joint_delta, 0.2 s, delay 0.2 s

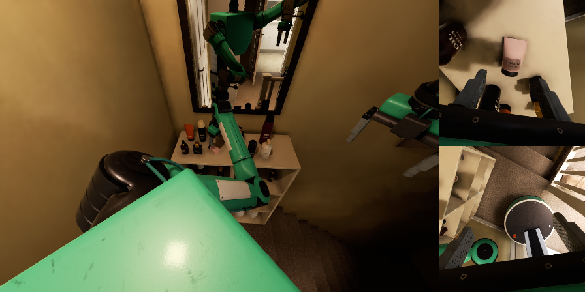R joints 121 18 -102 96 -64 85 -97, 543 -5 408, 5 1 -100, -16 -99 -2, 110. L joints 46 -13 59 102 125 102 -146, 494 540 97, -5 20 -98, -97 -25 0, 69. Torso joints 811. Camera 110 62 673, 46 53 -72, 75 -66 0

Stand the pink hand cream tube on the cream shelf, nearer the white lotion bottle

L496501503495504494502500
